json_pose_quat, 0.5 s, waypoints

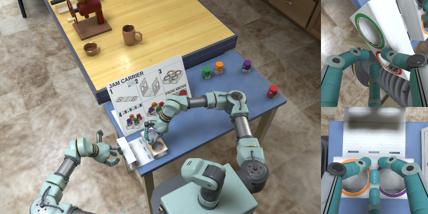R 486 7 884, -1 55 -84, 88 -39 -27, 14, tips 0 -15 147, 13 7 147, -12 7 146. L 484 185 879, 0 -59 -81, 1 -81 59, 22, tips 0 21 147, 16 -9 146, -15 -9 147. Base. Camera -232 274 2143, 55 -25 -79, -45 -89 -3
{"right": {"position": [0.486, 0.007, 0.884], "rotation": [0.248, -0.821, -0.493, -0.142], "gripper": 0.014, "thumb": [0.000, -0.015, 0.147], "index": [0.013, 0.007, 0.147], "middle": [-0.012, 0.007, 0.146]}, "left": {"position": [0.484, 0.185, 0.879], "rotation": [0.310, 0.951, 0.003, 0.000], "gripper": 0.022, "thumb": [0.000, 0.021, 0.147], "index": [0.016, -0.009, 0.146], "middle": [-0.015, -0.009, 0.147]}, "base": [0.000, 0.000, 0.000]}

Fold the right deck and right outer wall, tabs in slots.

{"right": {"position": [0.486, 0.005, 0.872], "rotation": [0.248, -0.824, -0.491, -0.137], "gripper": 0.041, "index": [0.014, 0.007, 0.147], "middle": [-0.045, 0.031, 0.153]}, "left": {"position": [0.484, 0.164, 0.834], "rotation": [0.476, 0.880, 0.002, 0.002], "thumb": [0.000, 0.020, 0.148], "middle": [-0.016, -0.009, 0.147]}, "base": [0.000, 0.000, 0.001]}
